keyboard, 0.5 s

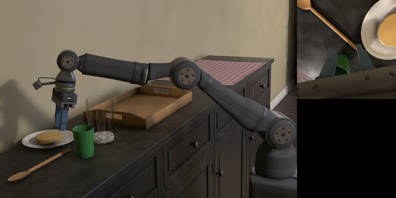R -325 492 1521, -19 98 -10, -46 0 89, 46. Camera 604, -1 26 97, 100 4 0

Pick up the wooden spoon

> a6 f61 s3 i3 l6 x4
